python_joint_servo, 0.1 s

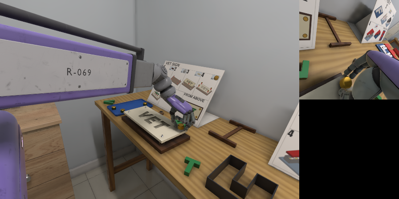R joints -22 79 95 -38 -77 90, 639 120 68, -1 -1 -100, 49 -87 0, 31, tips 15 25 122, 24 70 123, 6 71 123, -9 32 77, -19 33 69. Torso joints 701. Base. Camera 186 -230 391, 59 73 -36, 78 -62 2
arm.servo_j([-0.381, 1.377, 0.095, -0.659, -1.349, 1.574])
arm.gripper.move(0.031)
arm.move_thumb(0.015, 0.025, 0.122)
arm.move_index(0.024, 0.070, 0.123)
arm.move_middle(0.006, 0.071, 0.123)
arm.move_ring(-0.009, 0.032, 0.077)
arm.move_little(-0.019, 0.033, 0.069)
torso.move(0.701)
base.move(0.000, 0.000, 0.000)

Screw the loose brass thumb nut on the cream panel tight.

arm.servo_j([-0.323, 1.357, 0.042, -0.574, -0.974, 1.064])
arm.move_little(-0.018, 0.033, 0.069)
